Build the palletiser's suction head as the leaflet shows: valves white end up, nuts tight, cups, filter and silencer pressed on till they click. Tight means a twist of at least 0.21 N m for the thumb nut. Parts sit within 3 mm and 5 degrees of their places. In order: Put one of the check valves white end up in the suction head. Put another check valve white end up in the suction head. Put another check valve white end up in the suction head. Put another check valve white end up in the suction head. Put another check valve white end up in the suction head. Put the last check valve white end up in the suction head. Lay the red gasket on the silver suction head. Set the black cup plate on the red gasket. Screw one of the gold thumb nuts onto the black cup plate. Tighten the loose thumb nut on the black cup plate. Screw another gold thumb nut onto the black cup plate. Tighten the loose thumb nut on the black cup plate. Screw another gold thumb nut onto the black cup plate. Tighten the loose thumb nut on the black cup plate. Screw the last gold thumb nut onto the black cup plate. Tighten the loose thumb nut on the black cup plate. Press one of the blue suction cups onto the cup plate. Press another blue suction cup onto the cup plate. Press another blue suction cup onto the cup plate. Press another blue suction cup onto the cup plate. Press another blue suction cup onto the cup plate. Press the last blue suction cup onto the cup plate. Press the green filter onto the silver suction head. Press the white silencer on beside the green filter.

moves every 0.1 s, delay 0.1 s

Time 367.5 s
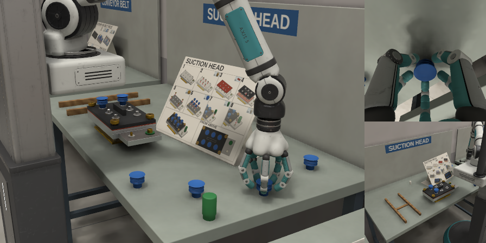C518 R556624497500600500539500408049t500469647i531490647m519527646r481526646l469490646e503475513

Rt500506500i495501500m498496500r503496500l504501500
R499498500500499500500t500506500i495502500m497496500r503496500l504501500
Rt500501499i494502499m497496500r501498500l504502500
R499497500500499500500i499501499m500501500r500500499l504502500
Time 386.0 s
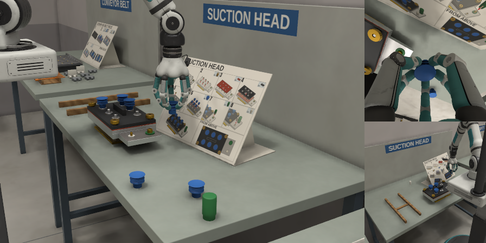C518 R495591571500600500511500401034t500476646i523492647m515520646r485521647l474492647e430449568

R468495522500499500500
R460494528
R454494532500498500500
R451494534
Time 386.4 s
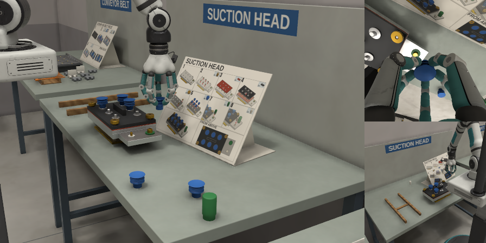C518 R483589580500600500512500401034t500475646i523493646m515520646r485520647l474492646e423444572

R450494534500498500500
R450495533501498500500
R451495533501498501500
R452495533i494503498m496495498r504496498
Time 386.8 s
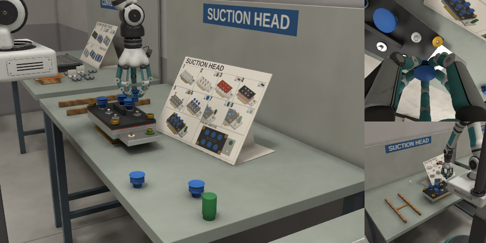C518 R462587596501600500515499401034t500475646i522493646m515521646r485520646l474492646e410438577

R455496531501499501500
R460498527501498500500
R472504518
R485510510
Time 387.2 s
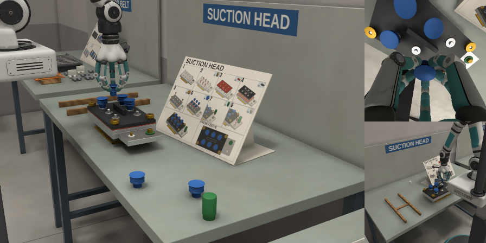C518 R442586610501600500517499402034t500475646i522493646m515521647r485520646l474492646e399435581

R495508504
hold
hold
hold
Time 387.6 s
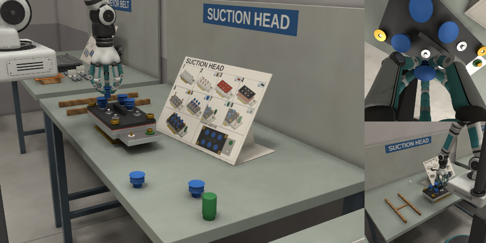C518 R438589613501600500518500402034t500475646i522493646m515521647r485520646l475492646e400436584

R500506499
R501514498501500500500
R502519498i495502497m495494497r505496498l504501499
R501520499501502499500
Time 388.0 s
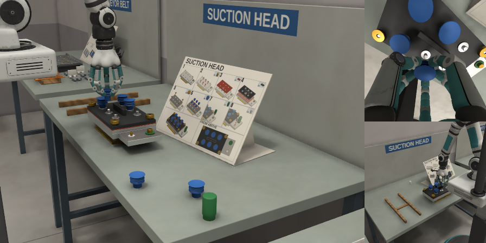C518 R438592613500600500518500402034t500475646i522493646m515521647r485520646l475492646e403437585

R500515499500508499500
R499509499500514500500
R499505499501517500500
R500503498500518500500
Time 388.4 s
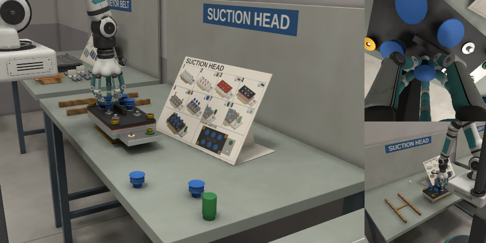C518 R438599613501600501506500400035t500475646i522493646m515521647r485521647l474492647e409441590

R500502498500518500500
R499503499500518500500
R499504499500518500500
R500504499500517499500
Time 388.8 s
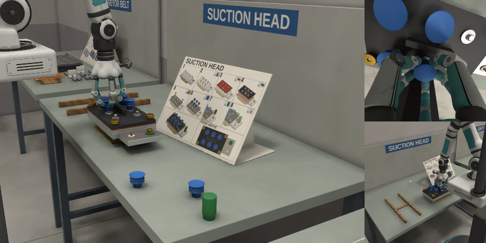C518 R438601613501600500475500403036t500474646i523493646m515521647r485522647l474492647e411442592

R500501498500510499500
R500499498500503500500
R500499499
hold
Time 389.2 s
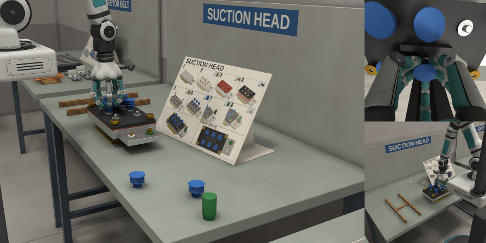C518 R439601613501600500463500407036t500474646i524493646m515521647r484522647l474492647e411443592

Rt499506498i490503496m494492496r507491495l507503497
R500501498t499511495i483505491m490486492r511485491l514506493
R500502498t499516492i477507487m486480487r515480486l521508489
R500503499t499516492i477508486r515480486
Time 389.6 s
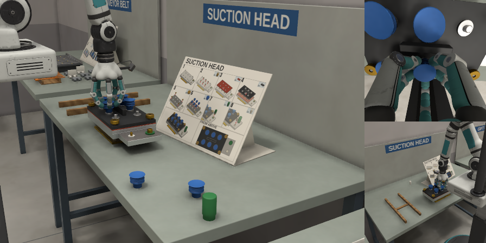C518 R439602613501600500463500407035t500475646i523492646m514520646r485521647l474492646e411443592

R499504499t499514493i479507488m488483489r514482488l518507491
R499505499t499516492i477508486m486481487r514480487l520507489
R499507499t499516493i477508487l520507490
R499508499t499515493
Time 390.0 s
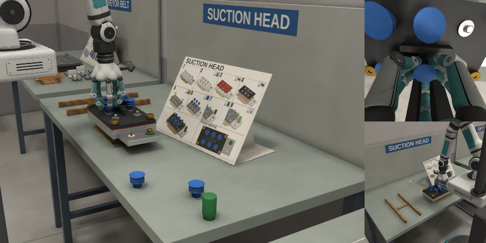C518 R439602613502600500463501407034t500475646i523493646m514520646r485521646l475492646e412443593

R500509499i478507488m486481488l521506489
hold
hold
R500504499
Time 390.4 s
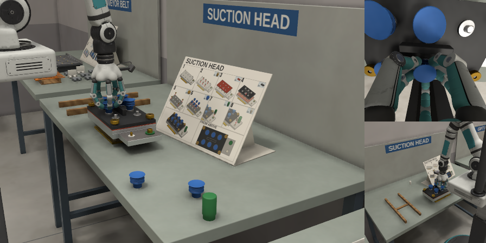C518 R439603613502600500463501407034t500475646i523493646m514520646r485521646l475492645e413444593

R499500499
R500498499
R500497499
Rt500513494i481506490m488484490r512483490l518506491
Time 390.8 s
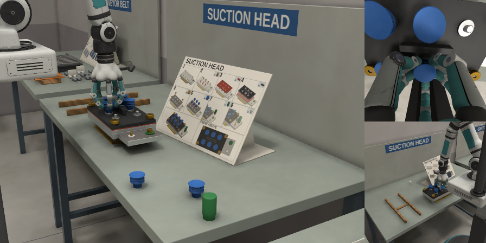C518 R439602613501600500463500407035t500475646i523492646m515520646r485522646l475492646e412443593

R500497499t500515492i479507488m487482488r513481488l520506489
Rt500516492i478507487m486481487r514480487
hold
Rt500512494i483506491m489485491r511484491l516505492
R500496499t500504499i494502498m496495498r504495498l506502498
Rt500499500i501500500m501500500r500501500l499500500
hold
R499497499t500499499m500500499r500500499
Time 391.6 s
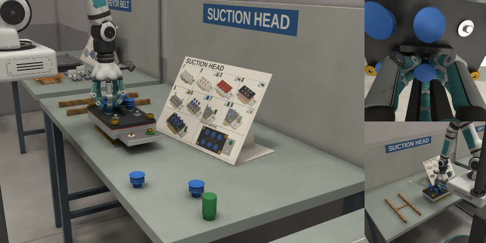C518 R439602613501600500463500407038t500474647i525492647m516522647r484523647l473492647e412443592

Ri500500499m500500499r500500499l500500499
Rt500497499i502499499m501502499r498501499l498499499
Rt500494500i508497499m504506499r496504499l493497499
Rt500494501i508497500r496504500l494498501
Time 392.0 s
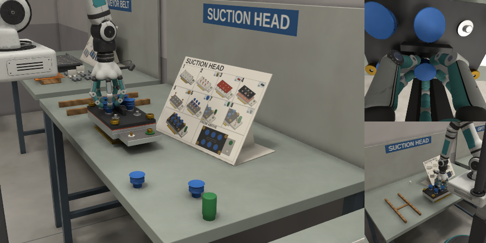C518 R439601613501600500463500407042t500471646i526492646m517523646r483524646l472491646e411443592

Ri505498501m503504500r498503500l496499501
R500497498t500497501i503499501r498502501
R500487498t500497500m501502500l499499500
R501477497r499501500
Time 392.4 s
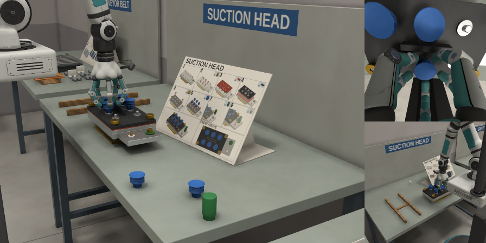C518 R439600613501600500463500407053t500466647i533489647m520528646r480528647l467490646e411442592

R504475489
R510479478i501500500
R519492463
R525505450
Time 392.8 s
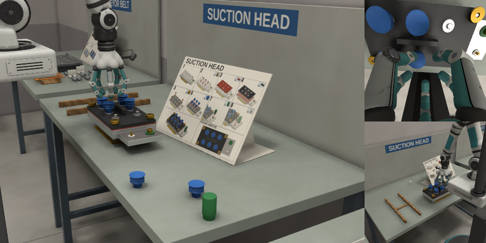C518 R442591606502600500463501407056t500464646i534489647m521529646r479529647l466489646e403437583

R526512443
R525514440
R522513438499500500500
R519512437
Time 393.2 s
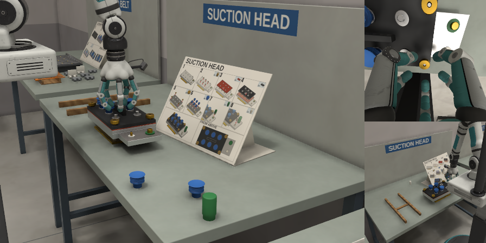C518 R453596581501600501463501407056t500464646i534489647m521529646r479529647l466489646e412439574

R518512437499500500500
R517513437
R517513437
R517514437499500500500
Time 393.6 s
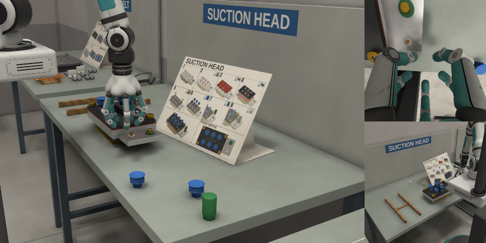C518 R461602550500600501463501407056t500464646i534489647m521529646r479529647l466489646e424445556

R517514437
R517514438
R516514440
R515513444
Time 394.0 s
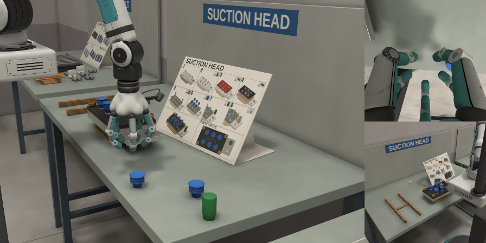C518 R467608526500600501463501407056t500464646i534489647m521529646r479529647l466489646e428451544

R511510456
R508507470
R504503486
hold
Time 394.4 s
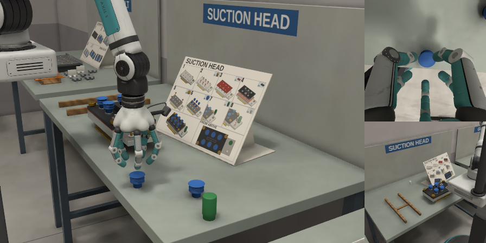C518 R472612509500600501463501407056t500464646i534489647m521529646r479529647l466489646e432458533

R499499500499500500500
hold
hold
hold
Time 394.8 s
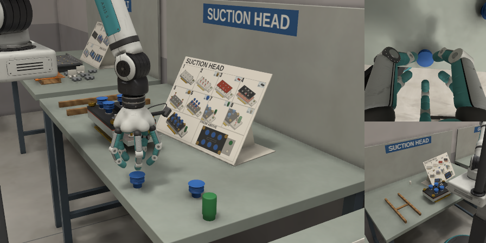C518 R472612508500600500463500407056t500464646i534489647m521529646r479529647l466489646e432459532

hold
R499500502
hold
R499499501
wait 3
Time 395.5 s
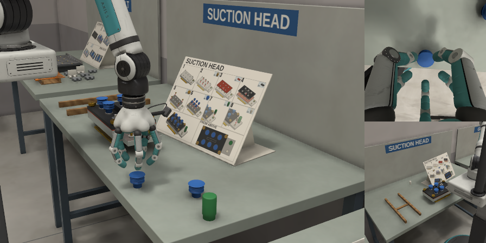C518 R472612509500600500463500407056t500464646i534489647m521529646r479529647l466489646e432459532

R500506501
R501513501
R501519501
R500521500
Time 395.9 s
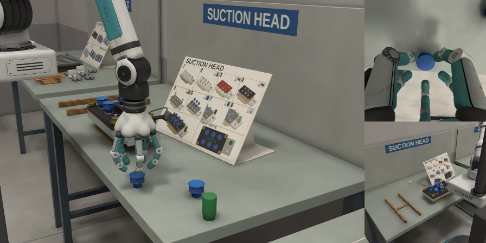C518 R472616509500600500463500407056t500464646i534489647m521529646r479529647l466489646e434461532

R500518500
R499513500
R499506501
hold
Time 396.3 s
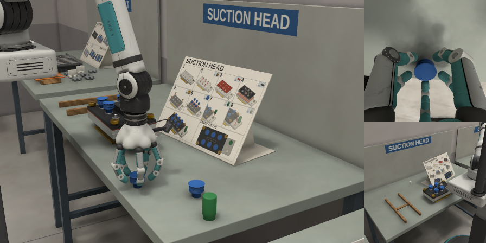C518 R472624509499600500463500407056t500464646i534489647m521529646r479529647l466489646e438467529

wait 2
Rt500501500i498500500m500499501r501499500l501501500
Rt500505500i495501500m498497501r503496500l504502500
R499500500500499500500
Rt500505500i495502500m497495500r503496500l504501500
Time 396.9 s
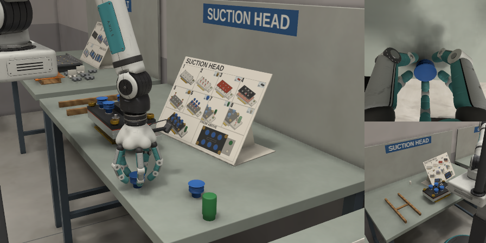C518 R473624509500600500463500407049t500468646i531490647m520527647r481526647l469490646e438467529

R499499500500499499500t500505500i495502500m496495500r503496500l504501500
Rt500505500i495502500m496495500r503496500l504501500
R499499501500499500500t500505500i495502500m496495500r503496500l504501500
R499499501t500505500i495502500m496495500r503496500l504501500
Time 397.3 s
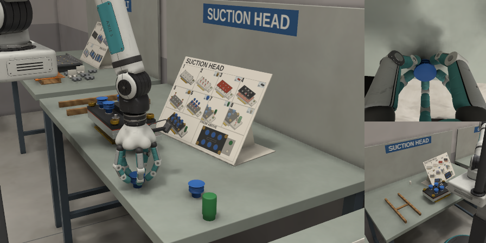C518 R472624509500600500464500407039t500473647i526492647m516523647r484523647l472491646e438467529

R499497500500499500500t500499500i499500499m499499499r500500499l504502500
R499494500t500502499i497501498m498496498r502497498l502501499
R499486502500501500500t500506497i492503496m495492496r505493496l506502497
R498477506m495493497r505493497
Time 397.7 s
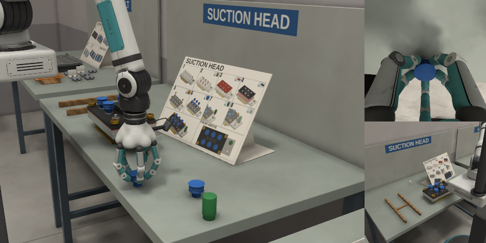C518 R472622509500600500465500406038t500473647i525492647m516521647r484522647l474492647e437466529

R497467521500498500500
R496462538500494500500t500505498i494502498
R494465552500491500500
R494472559500490500500r504495498
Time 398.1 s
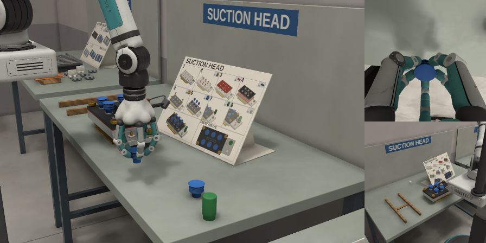C518 R471607521500600500470500405036t500474646i523493646m515521647r484521646l475492646e431455538

R494479562500488500500
R493482563500487500500
R493484564501486501500
R493486565501486501500
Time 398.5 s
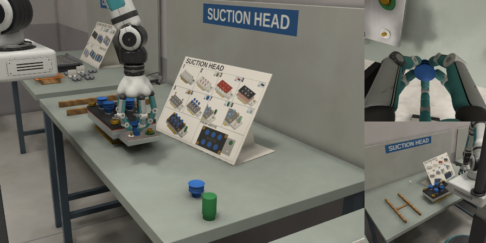C518 R469598549500600499488499401036t500474646i523493646m515521647r485521647l475492646e424445555

R493487565501486500500
R494486564501486500500
R494484564501487500500
R494484563502489500500
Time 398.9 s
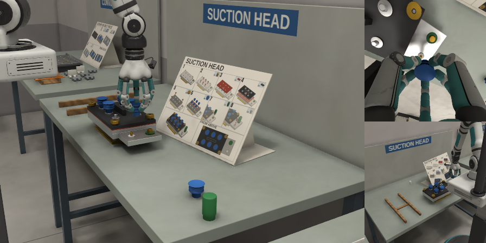C518 R467591581500600498512498401035t500474646i523493646m515521647r485521646l476492646e416440572

R494485561502491500500
R495488555501492501500
R496497540501495501500
R498506525
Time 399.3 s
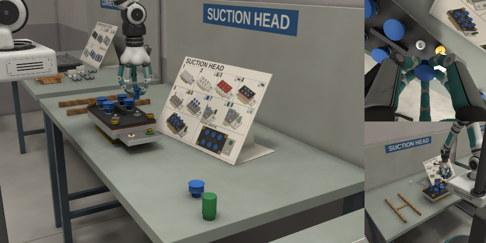C518 R465586603500600499523499403035t500474646i523493646m515521647r485521646l476492646e412440579

R500506511
R500502502
hold
hold
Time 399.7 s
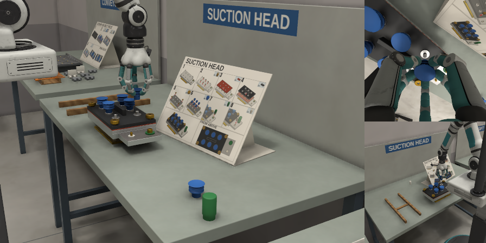C518 R464589607500600500524500403035t500474646i523493646m515521647r485521646l476492646e414441583

hold
hold
R500499498
hold
R500499498i496500499r504496498l504500499
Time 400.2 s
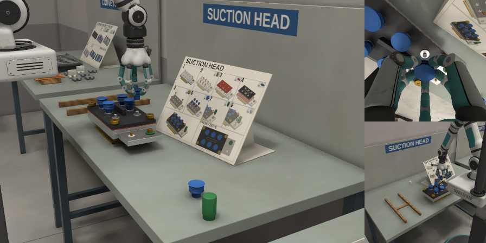C518 R465589607500600500524500403035t500474646i523493646m515521647r485521646l476492646e414441583

R500499498500499500500
hold
hold
R499506499501500500500i495502498l505502498
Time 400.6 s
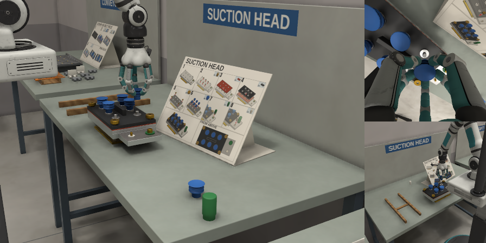C518 R465589607500600500524500403035t500474646i523492647m515520647r485521646l475491646e414441583

R498513499502500500500
R499518499502500500500
R499520499501501500500
R499515499500508500500
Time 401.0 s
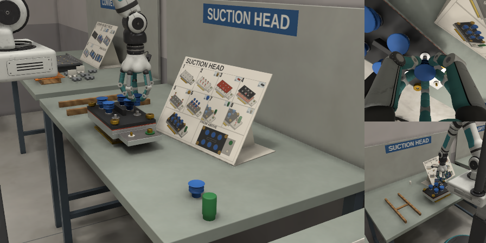C518 R465595607500600502524502403035t500474646i523492647m515520647r485521647l476492646e418443584

R499508499500515500500
R499504498501518500500
R499503498501518500500
R500503499500518500500
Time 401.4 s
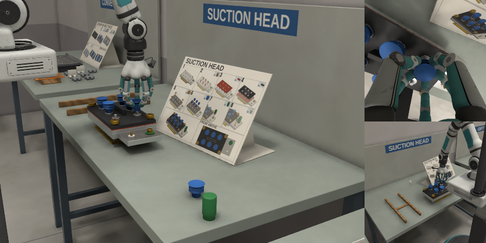C518 R464599607500600502502502400036t500474647i524492647m515521647r484521647l475491646e421446586

R500504499500518500500
R499504499500518500500
R499503499500517500500
R499501499500510500500
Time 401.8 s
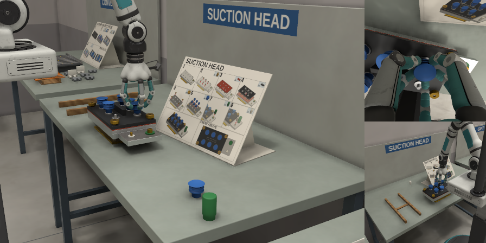C518 R464601607500600502474502403036t500474647i524492647m515521647r484522647l475491646e423447586

hold
hold
R500501499t500507497i491503496m494492496r506493497l508502497
R500503499t500512495i484505492m490486492r511487493l515504493
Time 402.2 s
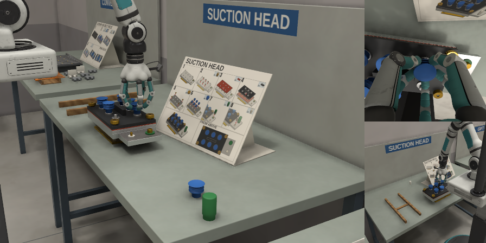C518 R464601607500600502469502405036t500474647i524492647m515521647r484522647l475491646e423447586

R500504499t500517491i477507487m485480487r515481488l521507488
R499504499l521507488
R499506499
R499507499t500516492
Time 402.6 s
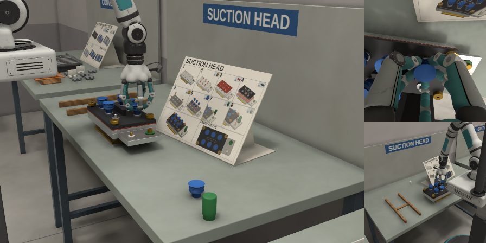C518 R464602607500600502469502405035t500475646i523492646m515520647r485521647l476492646e424448587

R499508499i478507488m486480487r514481488
R500509499
hold
R500509499
